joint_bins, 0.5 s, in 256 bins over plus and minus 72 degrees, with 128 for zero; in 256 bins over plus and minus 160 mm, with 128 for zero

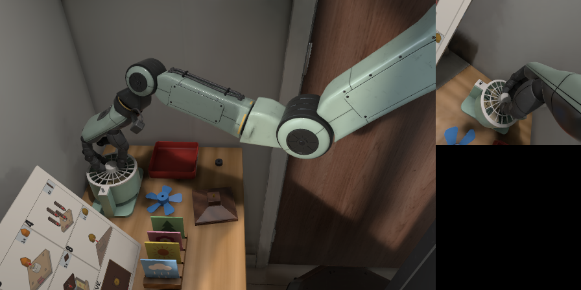R joints 19 33 70 13 -68 -22, 762 -167 863, 0 0 -100, 100 4 0, 24, tips 19 33 149, 31 76 150, 8 76 149, -14 50 72. Torso joints 661. Base. Camera 468 411 1426, 3 -76 -65, -100 -4 0

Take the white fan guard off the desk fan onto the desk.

128 128 130 128 126 128 19 128 128 128 128 128 128 128 128 128 128 128 127 128 128 128 128
